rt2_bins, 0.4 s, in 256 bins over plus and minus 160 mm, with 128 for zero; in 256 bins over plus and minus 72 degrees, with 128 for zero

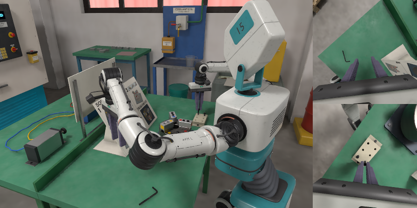R 426 -222 70, 0 0 -100, 63 78 0, 11. L 380 440 198, 0 0 -100, 99 -16 0, 50. Base. Camera -234 885 697, 61 -67 -42, -74 -67 -2

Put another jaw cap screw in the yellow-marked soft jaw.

0 126 156 186 127 128 154 255 128 128 128 128 128 128 156 128 128 128
